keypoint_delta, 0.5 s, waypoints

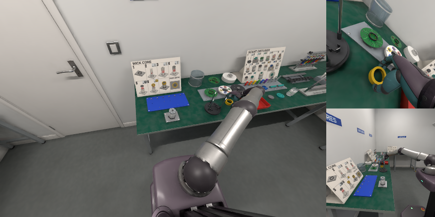R 578 713 643, 0 100 0, -28 0 96, 54, tips 15 12 125, 24 82 125, 6 81 126, -10 40 66, -21 39 59. Base. Head -9 52. Camera 1516, 0 79 62, 100 0 0

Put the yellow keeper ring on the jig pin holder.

R500501500495499516505499483t501516498i499492499m500491498r500500493l500501494
